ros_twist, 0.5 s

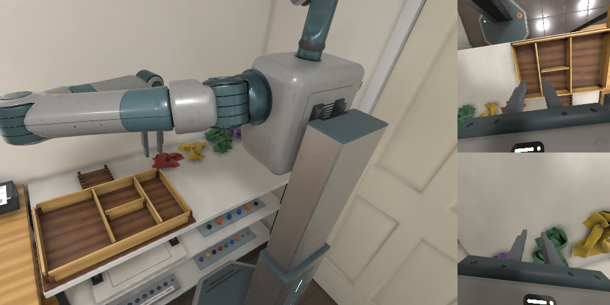R 582 -298 108, 0 0 -100, 50 86 0, 36. L 393 293 307, 0 0 -100, -1 100 0, 39. Base. Camera -352 576 855, 63 -55 -56, -59 -80 12

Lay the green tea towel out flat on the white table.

right_twist: {linear: {x: 0.079, y: -0.009, z: -0.050}, angular: {x: 0.00, y: 0.00, z: 0.54}}
right_gripper: {position: 0.036}
left_twist: {linear: {x: 0.000, y: 0.000, z: 0.000}, angular: {x: 0.00, y: 0.00, z: 0.00}}
left_gripper: {position: 0.039}
cmd_vel: {linear: {x: 0.000, y: 0.000}, angular: {z: 0.000}}
